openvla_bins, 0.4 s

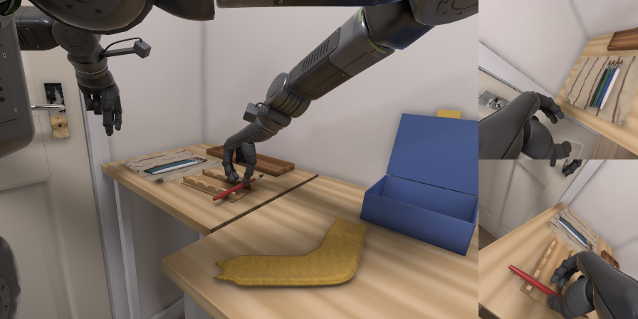R 1 42 632, -3 95 30, -79 -20 58, 18, tips 15 30 125, 24 64 126, 6 64 125, -10 40 66, -22 39 60. L -300 -77 626, -4 95 30, 26 30 -92, 38, tips 15 -20 125, 24 -73 126, 6 -73 125, -10 -41 66, -22 -39 59. Base. Camera 273, 3 -95 -30

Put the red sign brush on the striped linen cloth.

128 138 131 128 128 128 49 128 128 128 128 128 128 128 128 128 128 128 128 128 128 128 128 128 128 128 128 128 101 128 128 128 128 128 128 128 128 128 128 128 128 128 128 128 128 128 128
